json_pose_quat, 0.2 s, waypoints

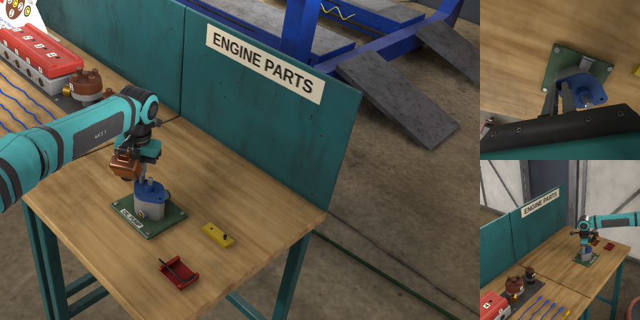R 492 426 94, 0 -1 -100, 82 -57 1, 9. Camera 267 -564 930, 37 71 -60, 91 -39 11
{"arm": {"position": [0.492, 0.426, 0.094], "rotation": [0.004, 0.886, 0.463, -0.001], "gripper": 0.009}}

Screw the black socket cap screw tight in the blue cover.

{"arm": {"position": [0.492, 0.426, 0.093], "rotation": [0.002, 0.887, 0.462, -0.002], "gripper": 0.000}}
